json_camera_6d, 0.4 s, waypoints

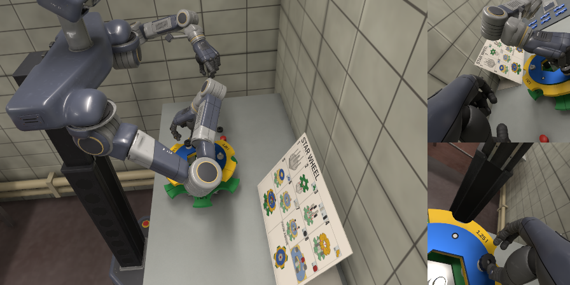R -103 -19 1165, 6 72 69, -97 -12 20, 32, tips 15 29 124, 23 76 125, 6 76 125, -10 43 56, -21 42 50. L -21 -252 1221, 18 82 54, -48 -40 78, 22, tips 16 -21 106, 17 -73 108, 6 -44 74, -10 -40 66, -22 -39 60. Base. Camera 974, -7 -72 -69
{"right": {"position": [-0.103, -0.019, 1.165], "rotation": [-0.226, 0.681, -0.696, -0.972, -0.115, 0.204], "gripper": 0.032, "thumb": [0.015, 0.029, 0.124], "index": [0.023, 0.076, 0.125], "middle": [0.006, 0.076, 0.125], "ring": [-0.010, 0.043, 0.056], "little": [-0.021, 0.042, 0.050]}, "left": {"position": [-0.021, -0.252, 1.221], "rotation": [-0.858, 0.400, -0.321, -0.480, -0.404, 0.779], "gripper": 0.022, "thumb": [0.016, -0.021, 0.106], "index": [0.017, -0.073, 0.108], "middle": [0.006, -0.044, 0.074], "ring": [-0.010, -0.040, 0.066], "little": [-0.022, -0.039, 0.060]}, "base": [0.000, 0.000, 0.000]}

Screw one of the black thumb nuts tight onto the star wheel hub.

{"right": {"position": [-0.095, -0.004, 1.176], "rotation": [-0.224, 0.680, -0.698, -0.973, -0.112, 0.203], "gripper": 0.033, "thumb": [0.015, 0.030, 0.124], "index": [0.022, 0.076, 0.125], "middle": [0.004, 0.077, 0.126], "ring": [-0.010, 0.044, 0.056], "little": [-0.021, 0.042, 0.050]}, "left": {"position": [-0.022, -0.252, 1.220], "rotation": [-0.859, 0.401, -0.320, -0.479, -0.405, 0.779], "gripper": 0.022, "thumb": [0.016, -0.022, 0.106], "index": [0.017, -0.073, 0.108], "middle": [0.006, -0.044, 0.074], "ring": [-0.010, -0.040, 0.066], "little": [-0.021, -0.039, 0.060]}, "base": [0.000, 0.000, -0.001]}
